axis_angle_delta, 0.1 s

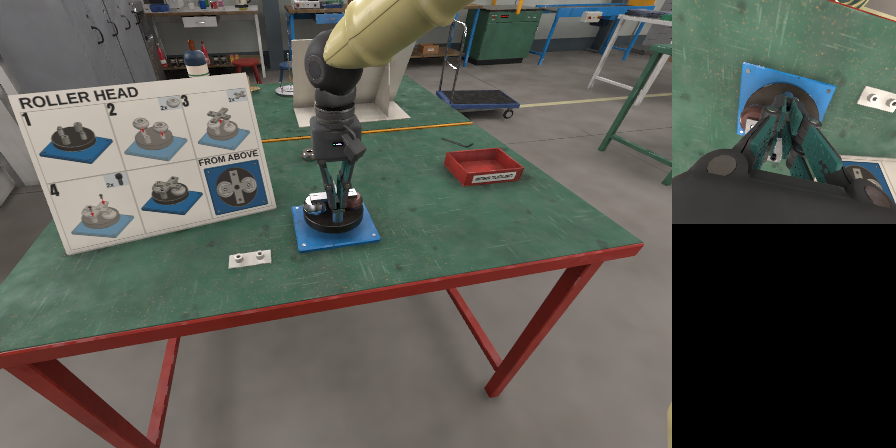R 635 -85 922, 0 -2 -100, -1 100 -2, 8. Camera 135 -12 1264, 76 -11 -64, -14 -99 0

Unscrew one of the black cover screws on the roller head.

position: -0.2 0.7 0.0; rotation: 0.02 0.02 1.00 27.0; gripper: 0.0
